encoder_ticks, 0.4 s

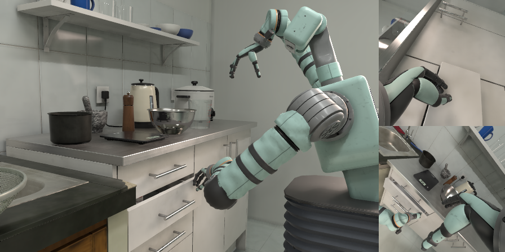R joints 159 61 -82 117 144 -111 126, 403 -43 1109, 0 0 -100, 100 0 0, 81, tips 13 -10 103, 18 89 104, 3 89 105. L joints 60 23 -62 94 3 -61 59, 593 -62 669, 58 1 -81, -59 68 -42, 13, tips 13 -26 105, 17 -52 106, 3 -51 105. Torso joints 105. Camera 16 1022 1056, 49 -86 -12, -87 -50 2
3856,2737,1116,3377,3682,783,3482,81,13,-10,103,18,89,104,3,89,105,2731,2307,1345,3112,2083,1351,2717,13,13,-26,105,17,-52,106,3,-51,105,105

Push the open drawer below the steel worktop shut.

3856,2737,1116,3377,3682,783,3482,81,13,-10,103,18,89,104,3,89,105,2771,2298,1353,3027,2087,1423,2702,15,13,-26,105,17,-52,106,2,-55,107,105
